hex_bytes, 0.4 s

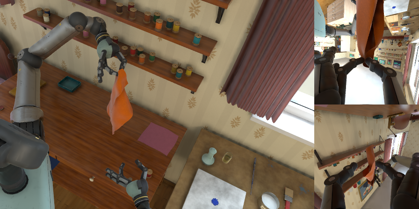R 35 993 565, -34 -4 94, -94 0 -34, 44, tips 0 -32 145, 23 102 129, 0 30 147, -23 103 129. L -51 645 770, 49 31 -81, 86 0 52, 0, tips 0 5 144, 23 -78 145, 0 -13 145, -23 -78 145. Camera 2016, 11 72 69, 99 -15 0

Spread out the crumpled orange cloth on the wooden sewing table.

800800800800800800A78800800800800800800800800800800800800800800800800800800FFF800800800800800800800800800800800800
